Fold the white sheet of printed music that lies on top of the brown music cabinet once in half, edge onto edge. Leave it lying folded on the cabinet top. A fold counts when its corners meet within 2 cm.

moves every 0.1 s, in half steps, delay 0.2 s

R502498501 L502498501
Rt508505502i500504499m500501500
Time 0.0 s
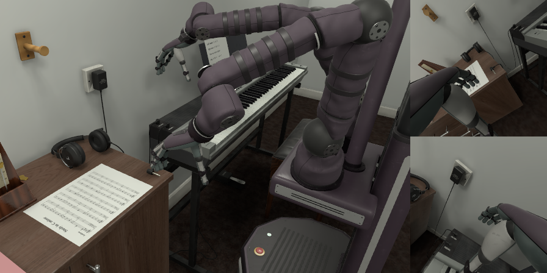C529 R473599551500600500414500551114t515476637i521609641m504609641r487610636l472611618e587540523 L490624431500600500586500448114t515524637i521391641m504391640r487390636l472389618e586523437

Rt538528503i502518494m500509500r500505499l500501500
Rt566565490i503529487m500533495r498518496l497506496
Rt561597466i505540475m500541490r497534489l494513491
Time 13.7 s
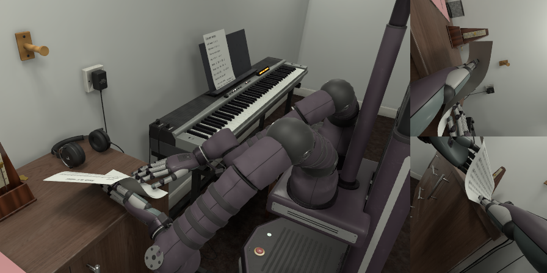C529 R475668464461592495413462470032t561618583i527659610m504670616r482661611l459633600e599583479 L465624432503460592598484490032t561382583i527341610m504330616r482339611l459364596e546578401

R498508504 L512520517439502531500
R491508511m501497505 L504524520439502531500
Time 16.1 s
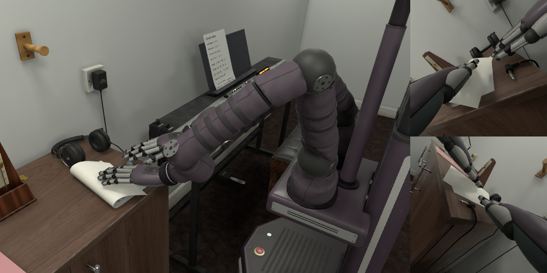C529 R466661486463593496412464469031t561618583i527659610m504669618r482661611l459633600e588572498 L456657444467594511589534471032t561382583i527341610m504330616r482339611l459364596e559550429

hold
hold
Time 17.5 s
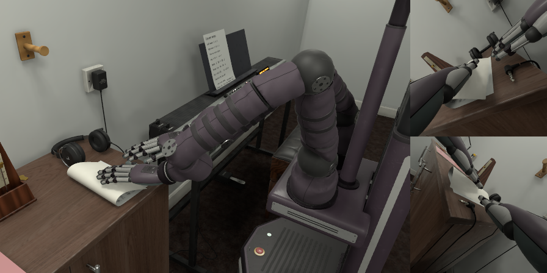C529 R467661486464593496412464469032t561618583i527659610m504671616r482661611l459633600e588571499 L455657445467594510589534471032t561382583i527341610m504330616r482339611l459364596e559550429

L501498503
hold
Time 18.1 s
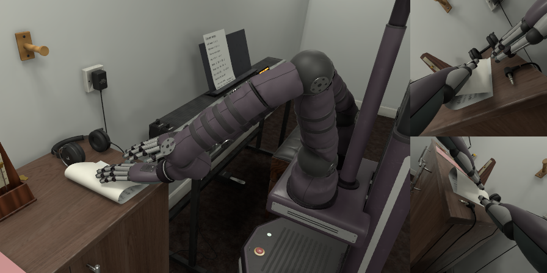C529 R467661486464593496412464469032t561618583i527659610m504671616r482661611l459633600e588571499 L454657446467594510589534471032t561382583i527341610m504330616r482339611l459364596e558551429

R468506426 L514498509
R468520437 L509498504
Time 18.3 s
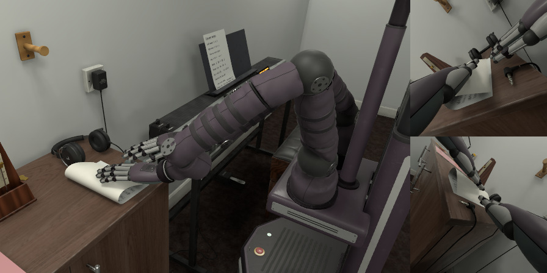C529 R466661485464593496412464469032t561618583i527659610m504671616r482661611l459633600e588572498 L454657447467594510589534471032t561382583i527341610m504330616r482339611l459364596e558551429

R479530459
R488530479
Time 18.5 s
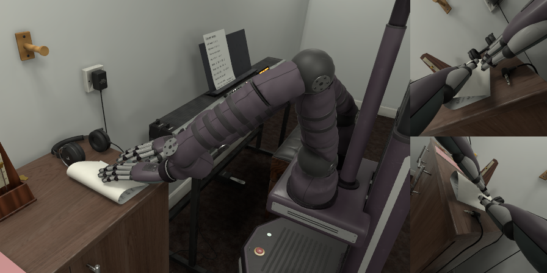C529 R463661479464593497411465471032t561618583i527659610m504671616r482661611l459633600e587576495 L456657447467594510589534471032t561382583i527341610m504330616r482339611l459364596e559550429

R497528492
R501526498 L499494502
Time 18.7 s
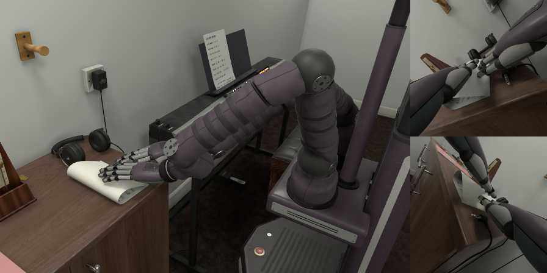C529 R461664474464593497411465471032t561618583i527659610m504671616r482661611l459633600e585580492 L456657447467594510589534471032t561382583i527341610m504330616r482339611l459364596e559550429

R503518499 L480484500502504505500
R502510501 L457474498504508511500
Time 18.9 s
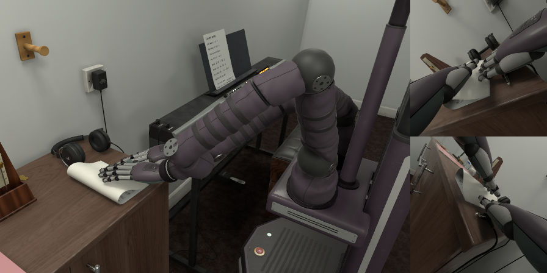C529 R460666473464593497411465471032t561618583i527659610m504671616r482661611l459633600e585582491 L456657447467594510589534471032t561382583i527341610m504330616r482339611l459364596e559550429

L434478494505514513500e466530469
R502504501 L424490489503520512500
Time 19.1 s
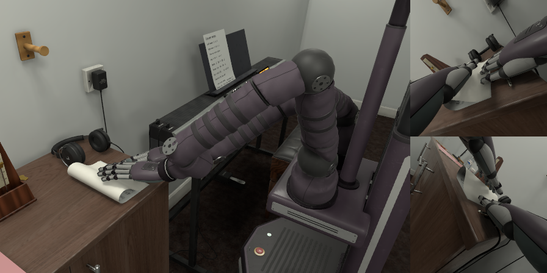C529 R460668473463593496411464471033t561618583i527660609m504672615r482661611l459633600e584584490 L454656447466593511588536470032t561382583i527341610m504330616r482339611l459364596e559550429

Ri500498502m500498503 L418502486503524512500
L416508486503528512500
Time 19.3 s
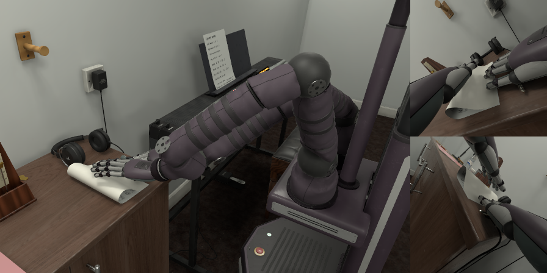C529 R460668473463593496412463471033t561618583i527661608m504672614r482661611l459633600e585584489 L448654447463592514586539467032t561382583i527341610m504330616r482339611l459364596e557552428

Ri500497503 L414510487505528513500
Rm500497503 L418510486505526513500
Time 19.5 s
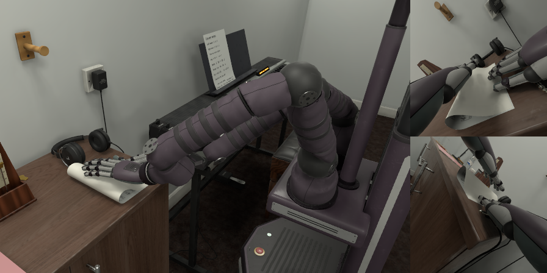C529 R460668473463593496412463471033t561618583i527661608m504672614r482661611l459633600e585585489 L443654446462591516583541462032t561382583i527341610m504330616r482339611l459364596e552556424

Ri501497503m500497503 L442506491
Ri501497503m500497504 L471502496502508505500
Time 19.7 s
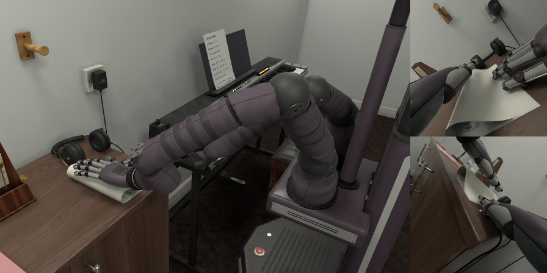C529 R460668473462593496412463471033t561618583i526660608m504672615r482661611l459633600e585585489 L434656445460589522577546455032t561382583i527341610m504330616r482339611l459364596e546561421

Ri501497504m500497504
Rm500496504
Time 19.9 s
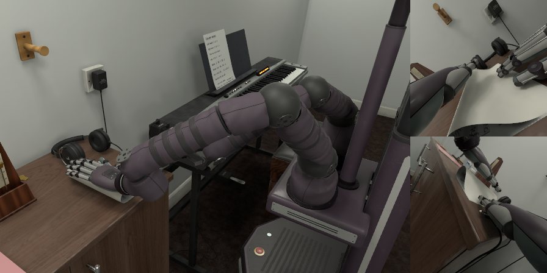C529 R460668473462593496412463471033t561618583i526660609m504672615r482661611l459633600e585585489 L428656444459588525573548451032t561382583i527341610m504330616r482339611l459364596e541566418

Ri501497504 L502498501
hold
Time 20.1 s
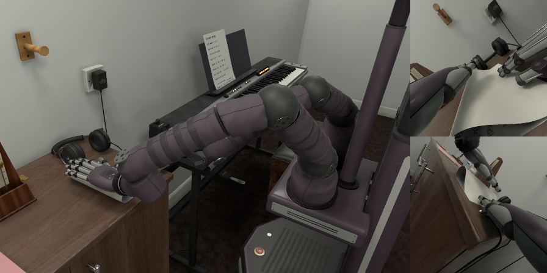C529 R460668473462593496412463471033t561618583i527660609m504672616r482661611l459633600e585585489 L428656444459587525573548451032t561382583i527341610m504330616r482339611l459364596e540567418

hold
hold
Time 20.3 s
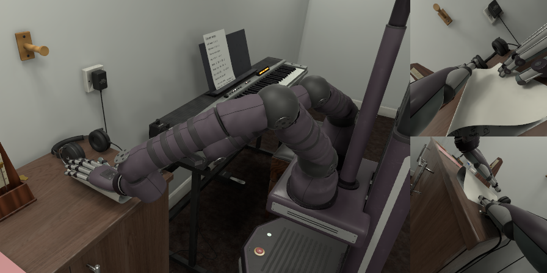C529 R460668473462593496412463471032t561618583i527660610m504671616r482661611l459633600e585585489 L428656444459587525573549451032t561382583i527341610m504330616r482339611l459364596e540567418

L502510496500502500500
L502524492
Ri501497504m501497504 L501536489
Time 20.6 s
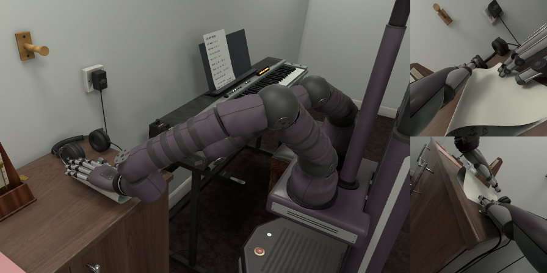C529 R460668473462593496412463471032t561618583i527660610m504671616r482661611l459633600e585585489 L428657444459587525573549451032t561382583i527341610m504330616r482339611l459364596e540568418

L499536493
L500534496
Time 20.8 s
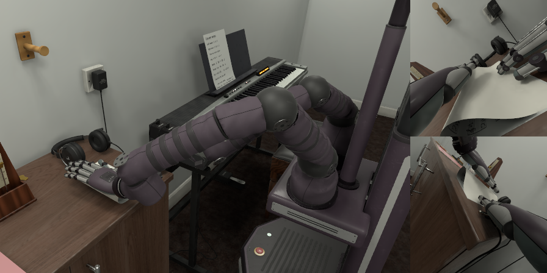C529 R460668473462593496412463471032t561618583i527660610m504671616r482661611l459633600e585585489 L428659444459587526572548451032t561382583i527341610m504330616r482339611l459364596e539569417

R504502502 L499532497
R504494502 L501530498
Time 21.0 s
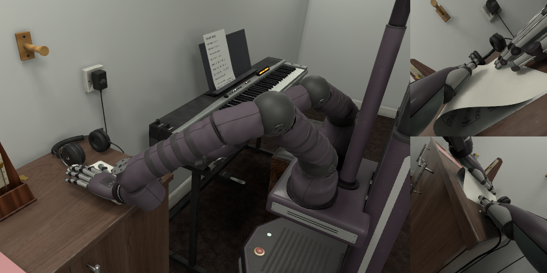C529 R460668473462592496412463471032t561618583i527660610m504671616r482661611l459633600e585585489 L428662443459587526572548451032t561382583i527341610m504330616r482339611l459364596e538571416

R505480503 L501526498
R511458509i501497502 L502522501
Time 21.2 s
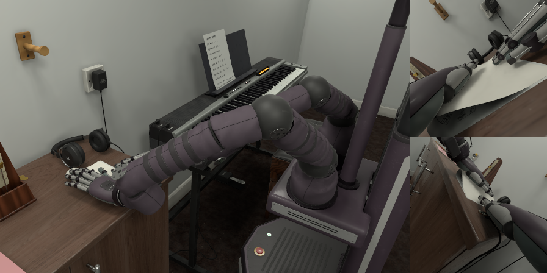C529 R460667473462592496412463471032t561618583i527659610m504671617r482661611l459633600e585585489 L427665443459587526572548451032t561382583i527341610m504330616r482339611l459364596e537572415

R520438518i500498501m500499501 L502520501
R539424535i499502497m500502498 L502516501
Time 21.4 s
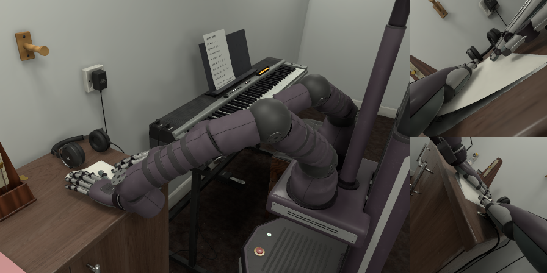C529 R460666473463593496412464471030t561618583i528657613m505669619r482661611l459633600e585584490 L427668443459588526572548451032t561382583i527341610m504330616r482339611l459364596e536574414

R555426547i499503497m499503497 L502514501
R549448542
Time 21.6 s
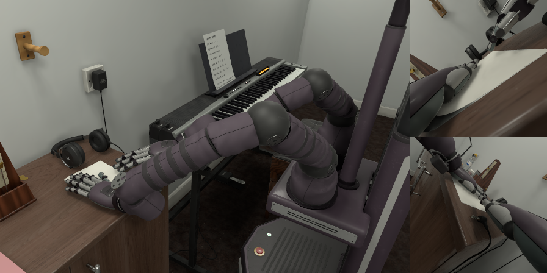C529 R462661475463593497411464471029t561618583i528656613m505668619r482661611l459633600e586580492 L427669443459587526572548451032t561382583i527341610m504330616r482339611l459364596e536575413

Ri500501499 L504504502
hold
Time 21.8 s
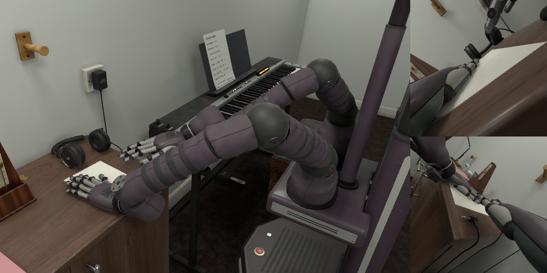C529 R465656478463593497411464471031t561618583i527658611m505670617r482661611l459633600e590573495 L427671443459587526572548451032t561382583i527340610m504330616r482339611l459364596e535576413

Rm500500499
hold
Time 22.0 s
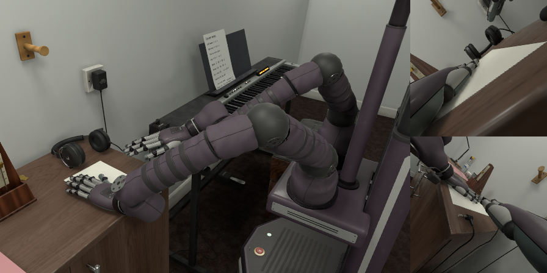C529 R469653481463593497411464471032t561618583i527659610m504671616r482661611l459633600e593569497 L427671443459587526572549451032t561382583i527340610m504330616r482339611l459364596e535577413

Lt501500499
R519488515 L502492501
